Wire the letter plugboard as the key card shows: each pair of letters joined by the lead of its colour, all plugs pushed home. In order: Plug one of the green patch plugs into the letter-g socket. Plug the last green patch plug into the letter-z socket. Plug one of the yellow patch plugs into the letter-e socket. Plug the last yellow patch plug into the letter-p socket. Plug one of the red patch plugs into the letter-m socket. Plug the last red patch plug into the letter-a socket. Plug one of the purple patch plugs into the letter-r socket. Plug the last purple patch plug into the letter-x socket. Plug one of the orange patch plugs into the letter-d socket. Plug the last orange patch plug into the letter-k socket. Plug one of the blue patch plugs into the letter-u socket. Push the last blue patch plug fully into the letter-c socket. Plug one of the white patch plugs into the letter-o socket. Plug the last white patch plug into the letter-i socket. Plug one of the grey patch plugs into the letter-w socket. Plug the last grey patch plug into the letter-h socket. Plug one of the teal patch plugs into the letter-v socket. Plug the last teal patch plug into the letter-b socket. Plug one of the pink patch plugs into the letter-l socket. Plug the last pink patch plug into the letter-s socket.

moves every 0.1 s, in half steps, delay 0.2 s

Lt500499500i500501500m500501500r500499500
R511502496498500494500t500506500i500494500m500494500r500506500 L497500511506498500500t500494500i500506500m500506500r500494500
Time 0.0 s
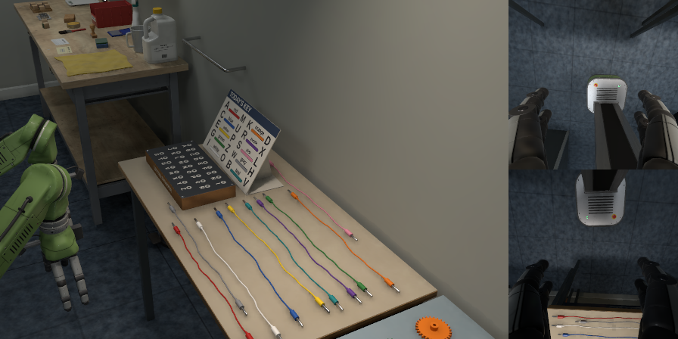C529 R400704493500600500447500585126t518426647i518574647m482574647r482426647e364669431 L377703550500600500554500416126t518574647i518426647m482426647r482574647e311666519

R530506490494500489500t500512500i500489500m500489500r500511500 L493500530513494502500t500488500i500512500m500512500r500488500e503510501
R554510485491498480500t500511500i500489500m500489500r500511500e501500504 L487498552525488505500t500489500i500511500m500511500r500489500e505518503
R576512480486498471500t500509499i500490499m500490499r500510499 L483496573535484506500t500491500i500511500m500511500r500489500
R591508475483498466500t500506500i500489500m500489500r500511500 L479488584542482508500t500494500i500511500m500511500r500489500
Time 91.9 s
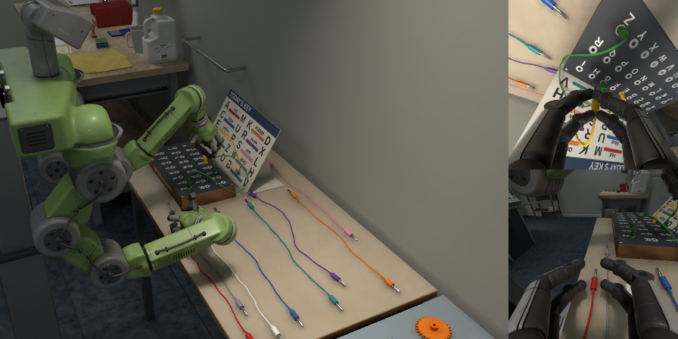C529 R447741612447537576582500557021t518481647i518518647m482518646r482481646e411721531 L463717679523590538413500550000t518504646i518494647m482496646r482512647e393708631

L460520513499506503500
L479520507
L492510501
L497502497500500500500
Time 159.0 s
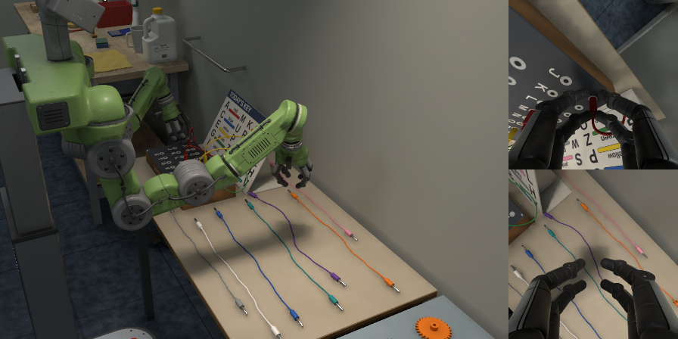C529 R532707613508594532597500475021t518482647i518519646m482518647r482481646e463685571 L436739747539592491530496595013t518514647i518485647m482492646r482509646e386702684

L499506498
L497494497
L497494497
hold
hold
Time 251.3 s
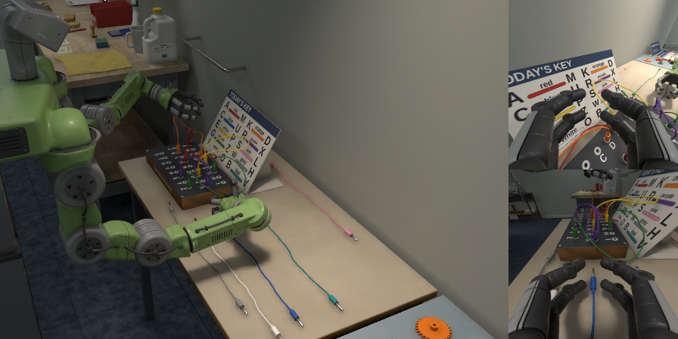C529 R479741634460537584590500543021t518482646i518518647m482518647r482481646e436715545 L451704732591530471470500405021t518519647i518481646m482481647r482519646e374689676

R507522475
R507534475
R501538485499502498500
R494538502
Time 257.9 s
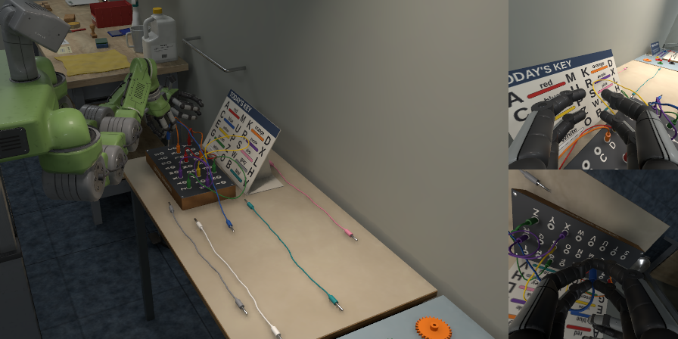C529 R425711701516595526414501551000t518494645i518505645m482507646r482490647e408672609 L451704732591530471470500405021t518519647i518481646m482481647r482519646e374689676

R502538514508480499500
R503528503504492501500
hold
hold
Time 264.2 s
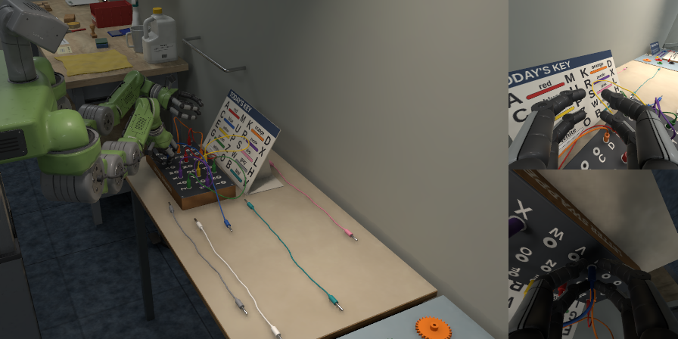C529 R424740707513591540405500531013t518485647i518514646m482507645r482489645e409686606 L451704732591530471470500405021t518519647i518481646m482481647r482519646e374689676

R498522488
R497500484i500502502m500497499
R496482482i500501501
R496480487i500502501
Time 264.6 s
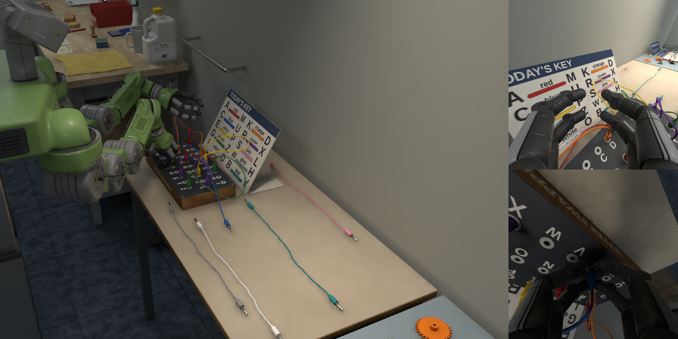C529 R424741707513591538405500531011t518486646i518513646m482508646r482487647e409687606 L451704733591530471470500405021t518519647i518481646m482481647r482519646e374689676

R497484490r500505499
Ri500500499r500504499
Rm500498500
Rt500499500i500501500m500509501r500496500
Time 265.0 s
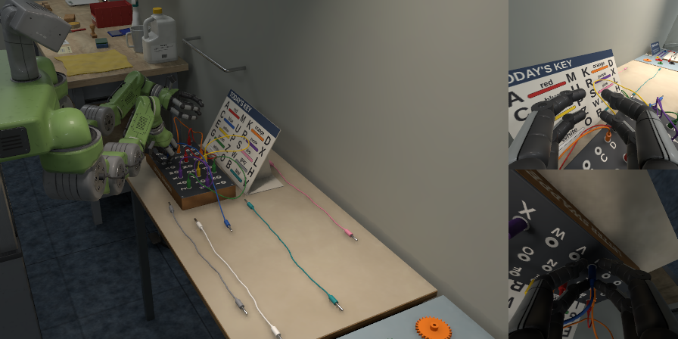C529 R424739706512592538405500530014t518485646i518515647m482507646r482488647e409688605 L451704732591530471470500405021t518519647i518481646m482481647r482519646e374689675

R499496496t500496500i500504500m500514500r500492499
R498488494500502500500r500491499
R498474492500506500500m500505500r500496500
R499460490498512501500
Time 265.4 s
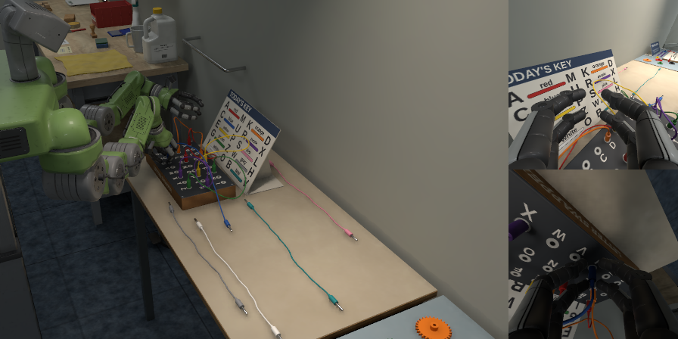C529 R424738706513592537405500531019t518482646i518518646m482519646r482482646e409688605 L451704732591530471470500405021t518519647i518481646m482481647r482519646e374689676

R505438482495524504500m500499500
R512424471493538504500m500499500r500501500
R524428463491548505500
R535442457491554505500
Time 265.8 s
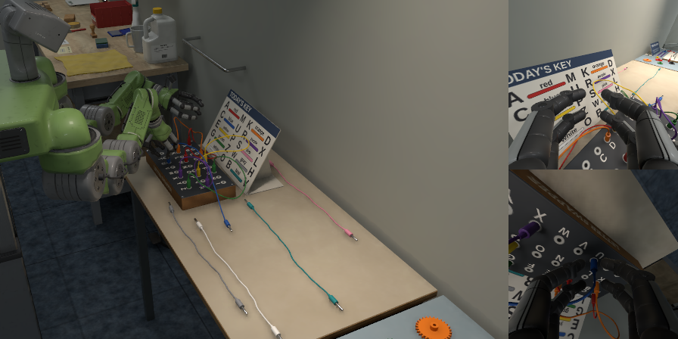C529 R424728703516593533410500543021t518481646i518519646m482519647r482481647e408683606 L451704732591530471470500405021t518519647i518481646m482481647r482519646e374689676

R542456453492556507500
R547470451492556509500
R553482450490556509500
R556488451491556511500
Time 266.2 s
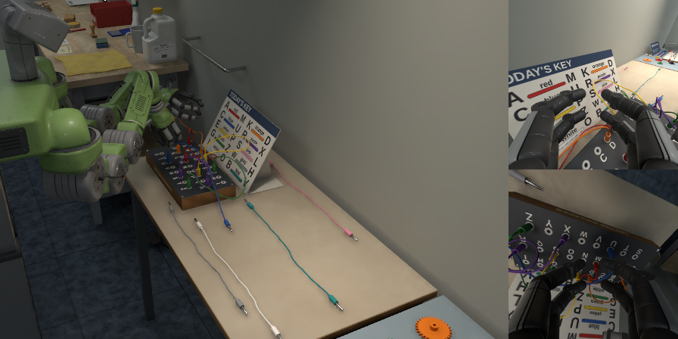C529 R432717695522595521434499575021t518481646i518519646m482519646r482481646e411677607 L451704732591530471470500405021t518519647i518481646m482481647r482519646e374689676

R558494450493556511500
R561500447495556512500e540488494 L500498494
R563504446496556514500e545496490 L510500480
R565506446498556513500 L526504462501502502500
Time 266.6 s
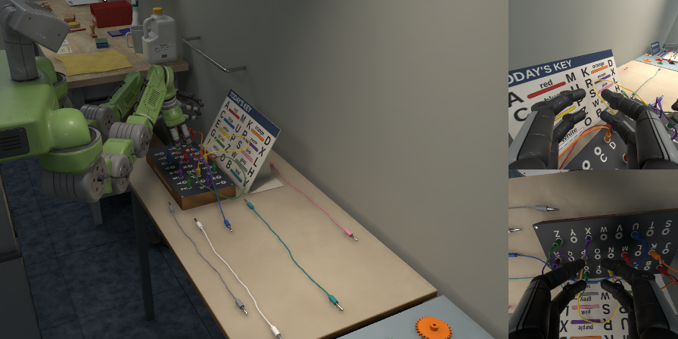C529 R445715684520598507470500595021t518481646i518519646m482519646r482481646e419672606 L451704732591530471470500405021t518519647i518481646m482481647r482519646e374689675

R568508443499556515500 L541504443502502508500
R569512440501554516500 L550500427506502513500
R573512439503554516500 L559496414507506517500
R573512439503554516500 L561494409507508521500
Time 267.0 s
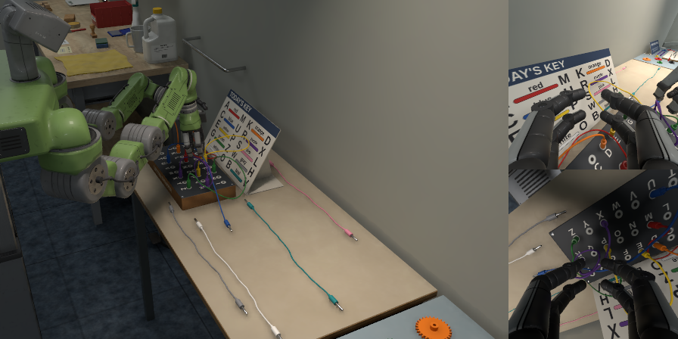C529 R459717673510599499512500599021t518481646i518519646m482519646r482481646e429672601 L458705724589534471469500405021t518519647i518481646m482481647r482519646e377693667

R574512437505554517500 L559492408507510523500
R577512433509552516500 L556494405509514522500
R579514431511552515500 L553496401509518520500
R580512428512552517500 L548498399509522520500
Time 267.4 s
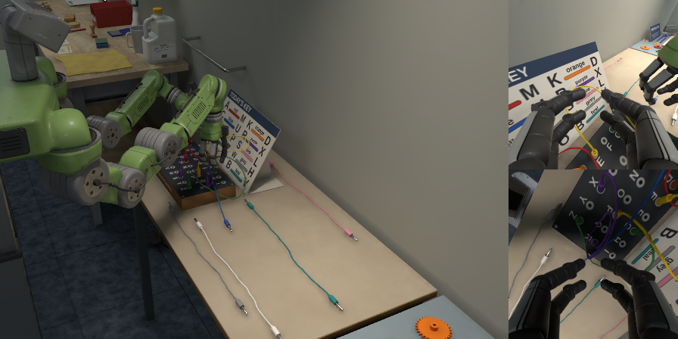C529 R475720660498600502550500587021t518481646i518519646m482519646r482481646e440674591 L471705705581549468463500407021t518519647i518481646m482481647r482519646e383692658

R581508426514552517500 L541504399509526516500
R584506421517552514500e543524436 L537512398508532512500
R583502417518548511500e538532433 L530520396506538511500
R580498420518544509500 L524526396504542507500
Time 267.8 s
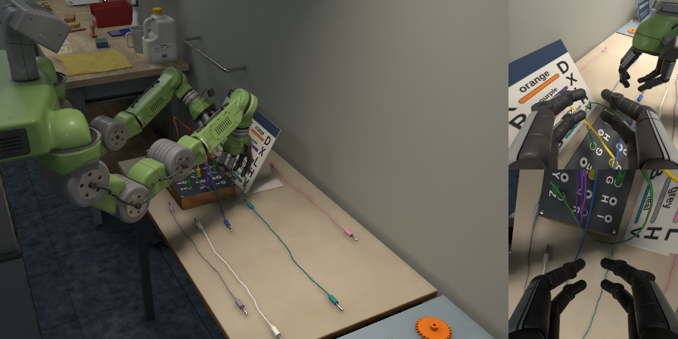C529 R493723645489598514579500561021t518481646i518519646m482519646r482481646e450678578 L480706683567562459448501415021t518519647i518481646m482481647r482519646e390689652

R569494428515538508500 L517534400501546502500
R556490438510530505500 L511542402497548499500
R539490456507520502500 L506550408492552496500
R524492471504514501500 L501558416489554493500
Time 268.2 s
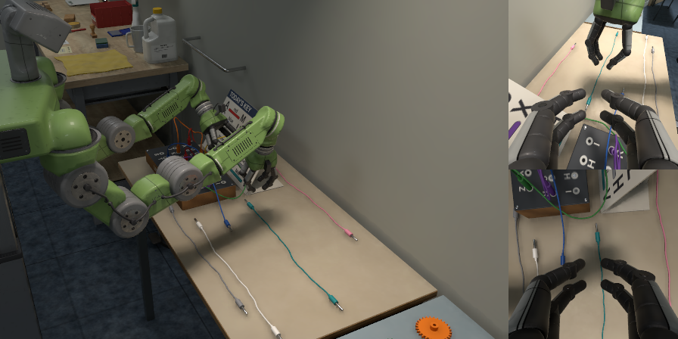C529 R509722630489595530594500533021t518481646i518519646m482519646r482481646e456681565 L485713661549565442424500435021t518519647i518481646m482481647r482519646e397689648

R512494486 L497564425486554494500
L493570433484552495500
L494570447486544496500
L494564460489536497500
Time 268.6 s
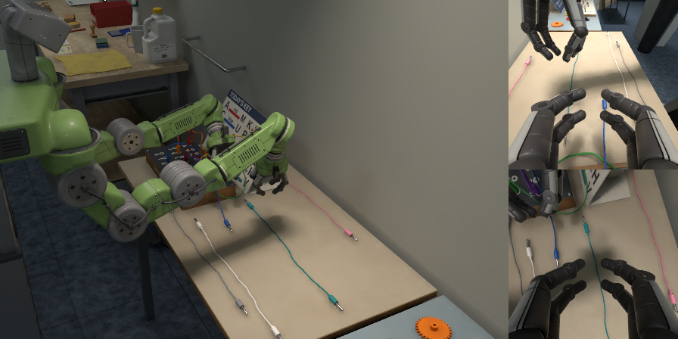C529 R514721625491594534597500525021t518481646i518519646m482519646r482481646e457681563 L485726642524558422404499471021t518519647i518481646m482481647r482519646e407690648

R497498497 L494548475493524498500
L494534487497514499500
L494518495
hold
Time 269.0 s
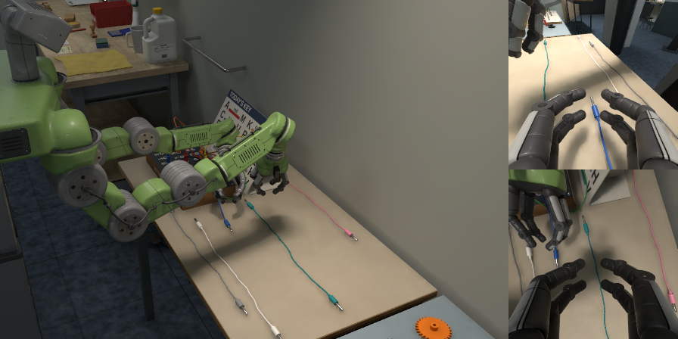C529 R514721625491594533597500525021t518481646i518519646m482519646r482481646e457681563 L483739635505551414400500494021t518519647i518481646m482481647r482519646e416690650

hold
hold
hold
hold
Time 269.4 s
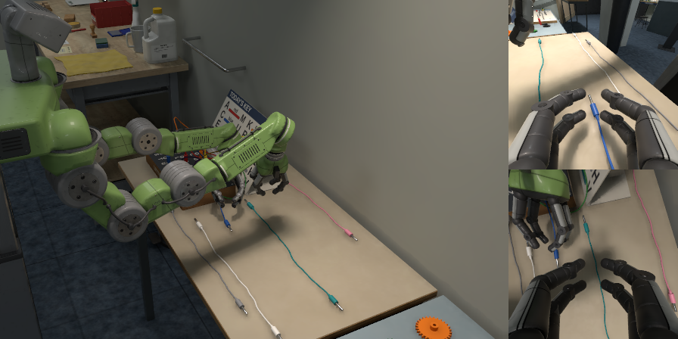C529 R514721625491594533597500525021t518481646i518519646m482519646r482481646e457681563 L483740635504551414400500495021t518519647i518481646m482481647r482519646e416691650

R498500501
L496500499
hold
hold
hold
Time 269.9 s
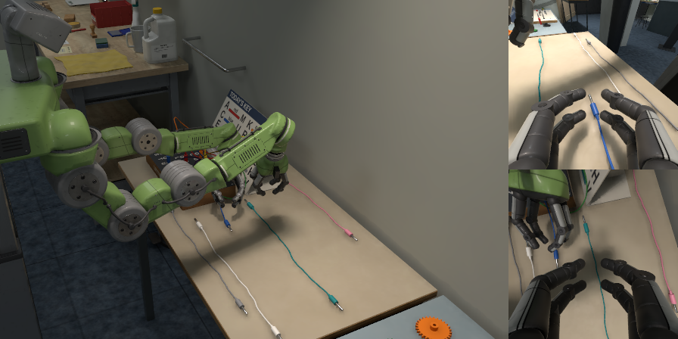C529 R514721625491594533597500525021t518481646i518519646m482519646r482481646e457681563 L483741635504551414400500495021t518519647i518481646m482481647r482519646e415691650

R497498499 L492508507500496500500e495514504
L485520517500494500500
L481534519500492500500
L485538511502492499500
L491540490
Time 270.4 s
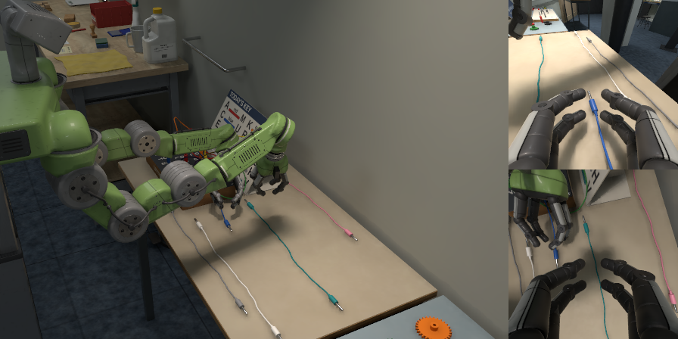C529 R514721625491594533597500525021t518481646i518519646m482519646r482481646e457681563 L481744638506551414400500492021t518519647i518481646m482481647r482519646e413695651

L497532471
L500520466
L499508471
L500502479
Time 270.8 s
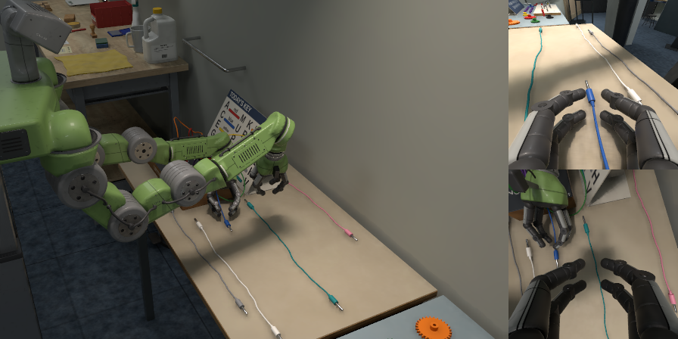C529 R514721625491594533597500525021t518481646i518519646m482519646r482481646e457681563 L480752635509552415401500490021t518519647i518481646m482481647r482519646e411700648

L497502484
L497502490
hold
hold
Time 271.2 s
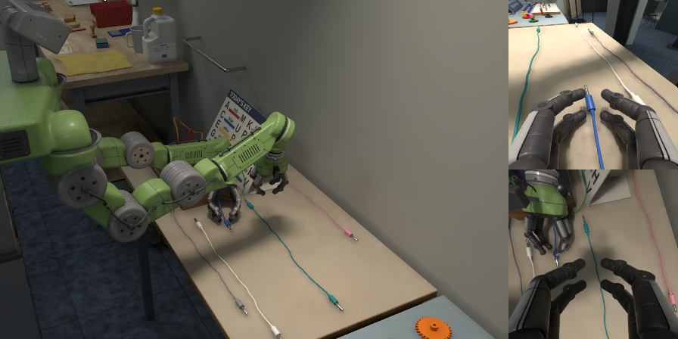C529 R514721625491594533597500525021t518481646i518519646m482519646r482481646e457681563 L480752631509552415401500489021t518519647i518481646m482482646r482518646e410701646

Lm500499501r500500501
Lt500495500i500504500m500504501r500496501
hold
Lt500495500i500504500m500505500r500495500
Lt500495500i500504500m500506499r500494499
Lt500495500i500504500m500506499r500493499
